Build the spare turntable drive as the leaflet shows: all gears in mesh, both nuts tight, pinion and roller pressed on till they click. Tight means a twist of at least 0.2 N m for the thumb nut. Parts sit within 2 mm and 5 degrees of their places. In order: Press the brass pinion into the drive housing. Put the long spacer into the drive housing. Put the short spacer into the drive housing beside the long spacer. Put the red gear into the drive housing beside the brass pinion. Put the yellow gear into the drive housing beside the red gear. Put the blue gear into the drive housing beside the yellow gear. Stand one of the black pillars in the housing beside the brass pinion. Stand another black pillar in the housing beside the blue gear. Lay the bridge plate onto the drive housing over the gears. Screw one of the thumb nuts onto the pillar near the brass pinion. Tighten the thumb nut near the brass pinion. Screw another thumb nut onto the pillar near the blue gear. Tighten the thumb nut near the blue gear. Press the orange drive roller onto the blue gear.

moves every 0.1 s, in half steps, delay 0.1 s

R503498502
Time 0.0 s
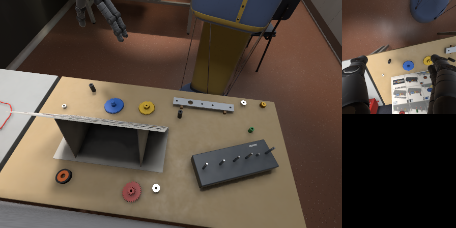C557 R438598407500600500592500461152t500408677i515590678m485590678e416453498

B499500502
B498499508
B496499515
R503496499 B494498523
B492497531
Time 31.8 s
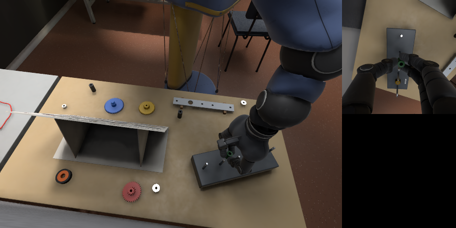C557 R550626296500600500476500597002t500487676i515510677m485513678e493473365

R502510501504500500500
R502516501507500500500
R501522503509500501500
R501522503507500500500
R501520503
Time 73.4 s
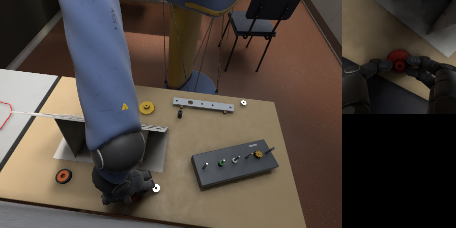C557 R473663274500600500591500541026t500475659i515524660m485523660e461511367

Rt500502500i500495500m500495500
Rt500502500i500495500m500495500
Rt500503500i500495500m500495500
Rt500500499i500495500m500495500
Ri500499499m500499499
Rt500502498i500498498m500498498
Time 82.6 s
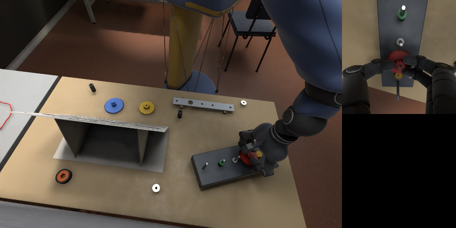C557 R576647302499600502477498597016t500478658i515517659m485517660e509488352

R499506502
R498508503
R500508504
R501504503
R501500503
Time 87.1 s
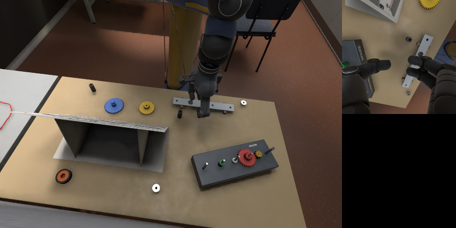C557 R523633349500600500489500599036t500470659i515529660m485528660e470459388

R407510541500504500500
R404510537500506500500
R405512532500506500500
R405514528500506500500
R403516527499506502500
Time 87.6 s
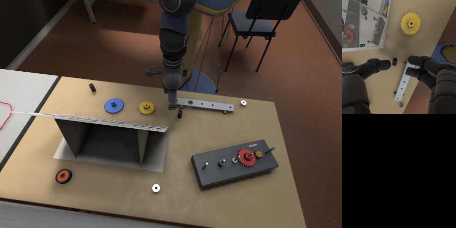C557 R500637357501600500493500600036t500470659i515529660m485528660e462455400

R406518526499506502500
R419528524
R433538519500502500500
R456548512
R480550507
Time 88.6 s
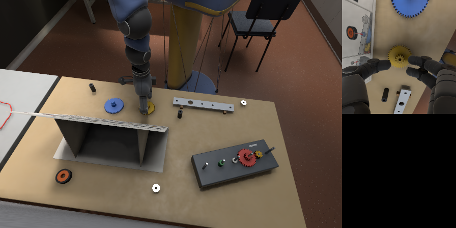C557 R479654362501600500496500600036t500470659i515529660m485528660e456464397

R501498503
hold
hold
hold
R502498501
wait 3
R501502503
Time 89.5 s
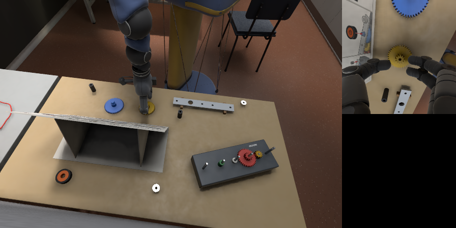C557 R479654362500600500496500600036t500470659i515529660m485528660e456465396

R501506503500502500500
R501508503
R499508502500502500500
R498508503
R498508503500502500500
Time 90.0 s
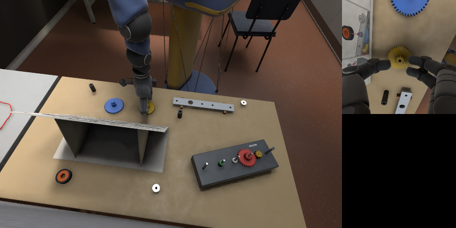C557 R479657362501600500498500600036t500470659i515529660m485528660e455467395

R499508502
R502508501500502500500
R501506503
R501506503499502502500
R501506503
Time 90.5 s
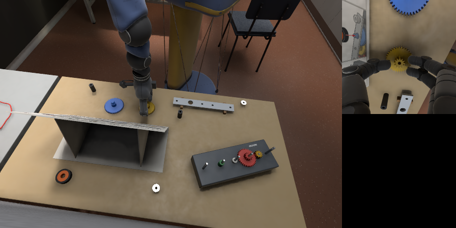C557 R479660362500600500500500600036t500470659i515529660m485528660e455469393

R501508503
R499508502
R502508501
R502506501
R502504501
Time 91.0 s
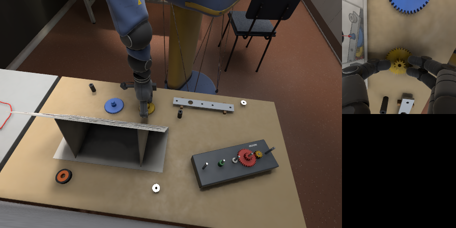C557 R479662362500600500500500600036t500470659i515529660m485528660e455472391

hold
R501500503
hold
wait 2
Rt500505500i500495500m500495500
R502498501
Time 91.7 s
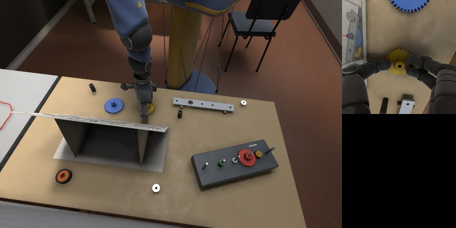C557 R479663362500600500500500600036t500470659i515529660m485528660e455472391

Ri500495500m500495500
Rt500503500i500495500m500495500
Ri500495500m500495500
Rt500502500i500495500m500495500
Rt500503500i500495500m500495500
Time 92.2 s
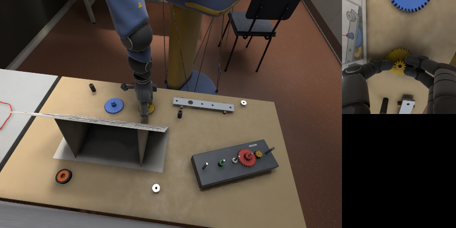C557 R479663362500600500500500600022t500476659i515521660m485521660e455473391

Rt500504500i500495500m500495500
Rt500500499i500499500m500499500
Rt500501498i500499499m500499499
Rt500504497i500497498m500497498
Rt500506497m500496497
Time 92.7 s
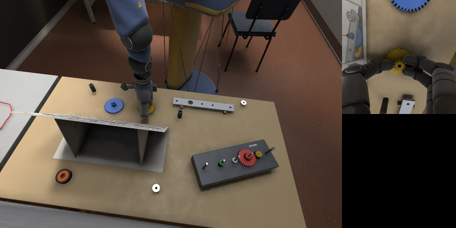C557 R479663362500600500500500600018t500477658i515518660m485518660e455473391

Rt500505498i500496498
Rt500506498i500495498m500495498
hold
hold
R501486503i500495498m500495498
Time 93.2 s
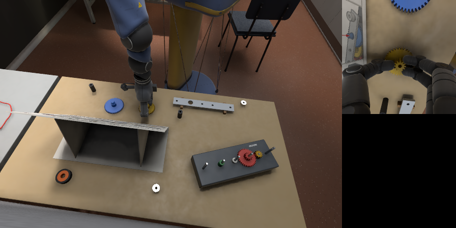C557 R479663362500600500500500600016t500479658i515518660m485517660e455473391

R501474503
R501462503
R501454503
R502438501
R509426501
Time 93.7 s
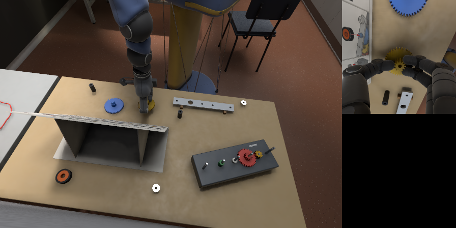C557 R479653362500600500500500600016t500479658i515518660m485517660e456463397

R525424496
R541432489
R559452481501500498500
R574470476
R580478475
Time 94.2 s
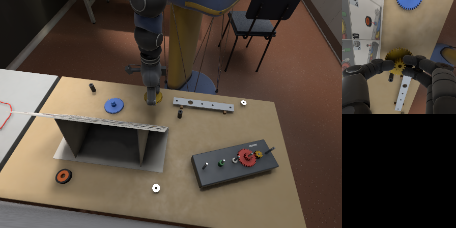C557 R492638358500600500500500600016t500479658i515518660m485517660e461454402

R580480475500498500500
R580480477500494500500
R583480477500492500500
R582480474500492500500
R577482471498492499500
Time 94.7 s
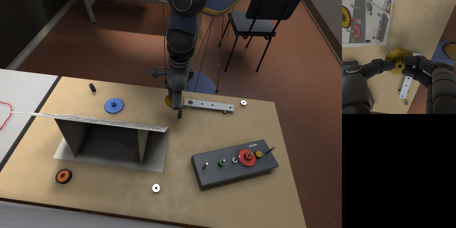C557 R514633351500600501495499600016t500479658i515518660m485517660e466457394

R575484467498490499500e524520463
R573484462501492498500e526522460
R570486455501492498500
R567488449498492499500
R563488444498492499500
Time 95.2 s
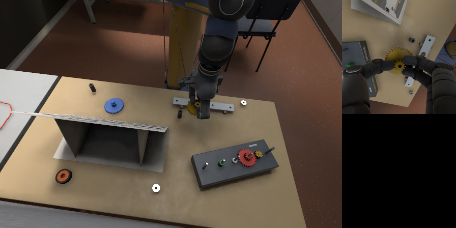C557 R535629337500600500486500599016t500479658i515518660m485517660e473462384

R560488440498492499500
R556490440498492499500e532528456
R551490437500492500500
R553492433500490500500
R551492432498492499500
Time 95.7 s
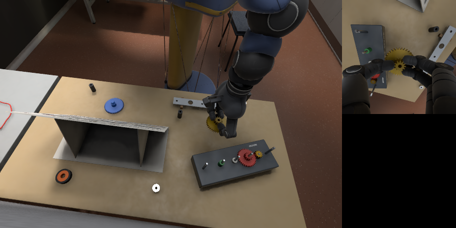C557 R549628321500600501479499598016t500479658i515518660m485517660e483469373

R549490431498494499500
R547490432498494499500e550522462
R546492437
R542496444
R529512462
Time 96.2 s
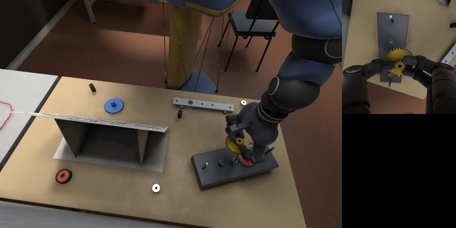C557 R561627303500600501475499597016t500479658i515518660m485517660e496473363

R518528478
R508530491
R503522499
R501508503
hold
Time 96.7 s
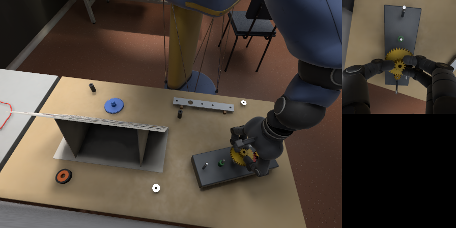C557 R564634299500600501475500597016t500479658i515517660m485517660e499478359

hold
hold
hold
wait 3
R497496505
hold
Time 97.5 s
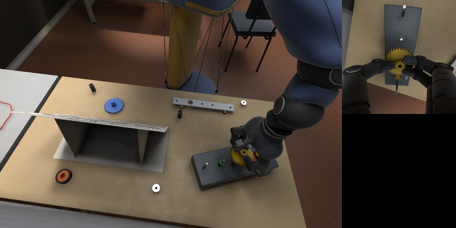C557 R564634299501600500475500597016t500479658i515517660m485517660e499478360

hold
R501496503
R501498503t500504499
R502500504
R502504504501500503500
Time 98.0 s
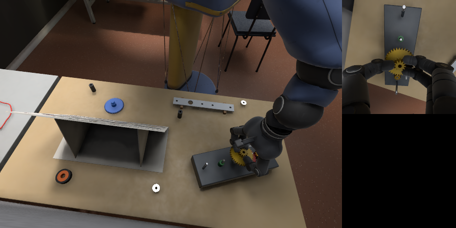C557 R564634300500600500475500597017t500478659i515517659m485517660e499479359

R503506502502500504500
R503508502
R501506503
R498502503
hold
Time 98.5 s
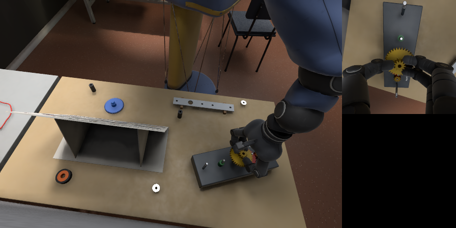C557 R564637299499600502475498597017t500478659i515517659m485517660e501480358

R501496503
hold
hold
R498498503
R496498502
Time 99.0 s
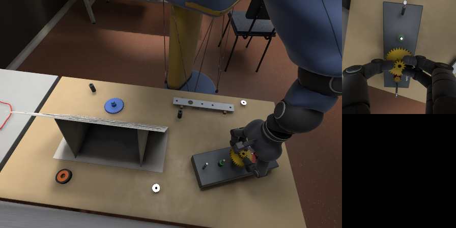C557 R565637299499600502475498597017t500478659i515517659m485517660e502480358

R496498502500502500500
R499500502
R501502503
hold
R500500504
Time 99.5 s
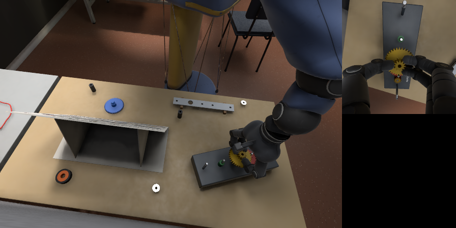C557 R564638299499600502476498597017t500478659i515517659m485517660e502481357

R500500504
R500502504
R499502502
R499504502
R499506502
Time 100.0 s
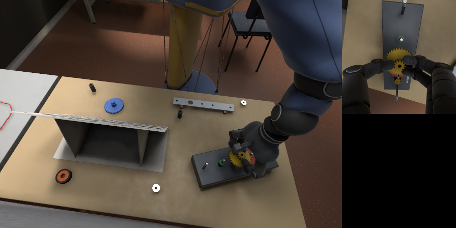C557 R564640299499600502476498597017t500478659i515517659m485517660e502482357

R500506504
R500508504t500506497i500495498m500495498
R501508503
R499508502
R499508502
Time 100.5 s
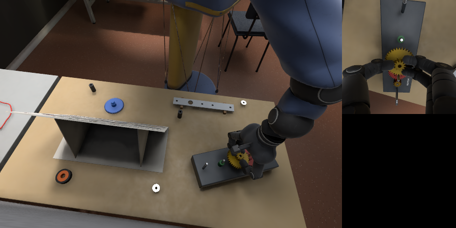C557 R564643299499600502476498597016t500478659i515517659m485517660e502484356

R501506503
R501506503
R501508503
R499508502
R499506502
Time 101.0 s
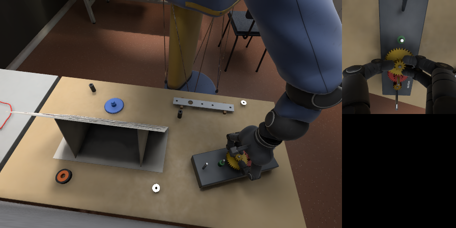C557 R564646299499600502476498597016t500478658i515517660m485517660e503486355

R501502503
R501500503
R499500502
hold
hold
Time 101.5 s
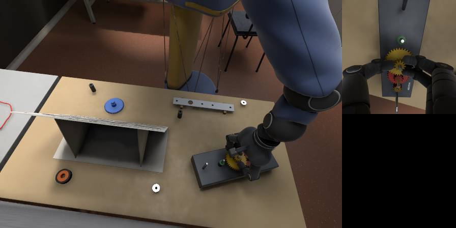C557 R564647299499600502476498597016t500478658i515517660m485517660e503487354

hold
R499498502t500503499i500497499m500497499
Rt500499500i500499500m500499500
Rt500498500i500501500m500501500
Rt500497500i500503500m500503500
Rt500496500i500504500m500504500
Rt500493500i500509500m500509500
R500496504t500495500i500509500m500510500
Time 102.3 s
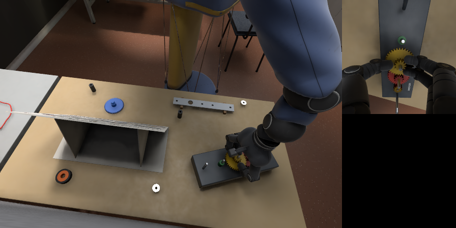C557 R564647299499600502476498597026t500474659i515522660m485522660e503487354

Rm500507500
Ri500502500m500502500
hold
hold
Rt500501500
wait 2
R499484502
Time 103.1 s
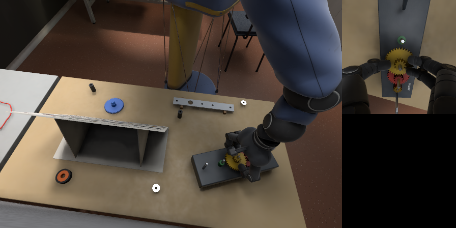C557 R564647299499600502476498597034t500471658i515528660m485528660e503487354

R498468503
R500454504
R500446504
R496436511
R489432526e485460526
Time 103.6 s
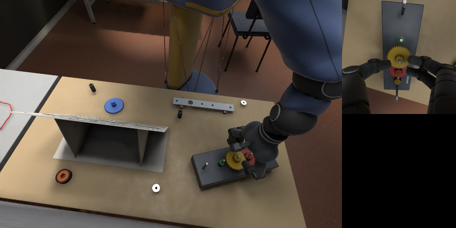C557 R564636300499600501476498597034t500471658i515528660m485528660e500480358

R474452552
R458480575
R451494585
R450496586
R451496587e459478534
